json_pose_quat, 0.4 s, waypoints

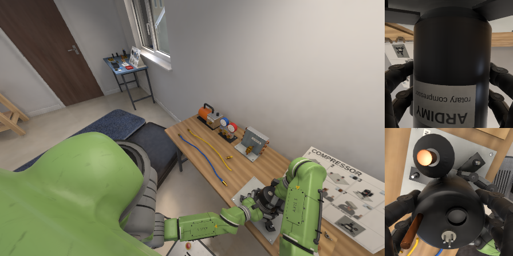R 493 -128 168, 1 -2 -100, -100 -8 -1, 66, tips 19 -42 147, 18 40 147, -18 47 147, -18 -49 147. L 489 -119 97, 82 -48 -31, 51 86 0, 82, tips 19 52 147, 18 -46 147, -18 -46 147, -18 51 147. Base. Camera 102 48 817, 57 44 -69, 61 -79 0
{"right": {"position": [0.493, -0.128, 0.168], "rotation": [0.004, 0.736, -0.677, 0.011], "gripper": 0.066, "thumb": [0.019, -0.042, 0.147], "index": [0.018, 0.040, 0.147], "middle": [-0.018, 0.047, 0.147], "ring": [-0.018, -0.049, 0.147]}, "left": {"position": [0.489, -0.119, 0.097], "rotation": [0.566, 0.212, 0.781, -0.157], "gripper": 0.082, "thumb": [0.019, 0.052, 0.147], "index": [0.018, -0.046, 0.147], "middle": [-0.018, -0.046, 0.147], "ring": [-0.018, 0.051, 0.147]}, "base": [0.000, 0.000, 0.000]}

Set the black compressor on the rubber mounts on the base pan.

{"right": {"position": [0.491, -0.126, 0.170], "gripper": 0.042, "thumb": [0.018, -0.012, 0.139], "index": [0.018, -0.002, 0.133], "middle": [-0.018, -0.002, 0.133], "ring": [-0.018, 0.000, 0.134]}, "left": {"position": [0.486, -0.119, 0.096], "rotation": [0.567, 0.210, 0.780, -0.160], "gripper": 0.067, "thumb": [0.018, 0.018, 0.142], "index": [0.018, -0.003, 0.136], "middle": [-0.018, -0.003, 0.135], "ring": [-0.018, 0.004, 0.136]}}
